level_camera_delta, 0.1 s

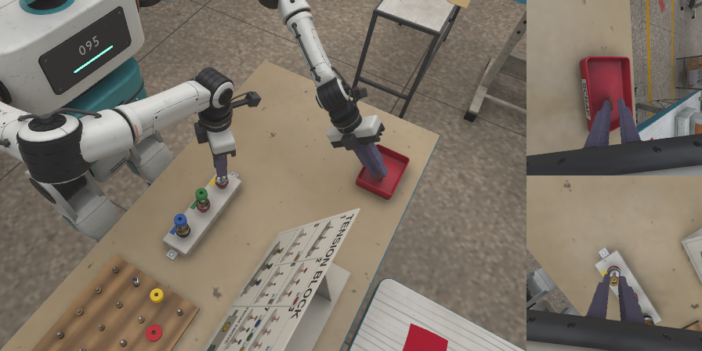R -75 819 579, 0 100 0, 31 0 -95, 17. L 331 887 624, 58 77 -29, 69 -64 -34, 15. Base. Camera 915, 3 83 56, 100 -3 0

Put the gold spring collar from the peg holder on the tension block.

R500503500500500500497 L499499502500500500501 B500500500
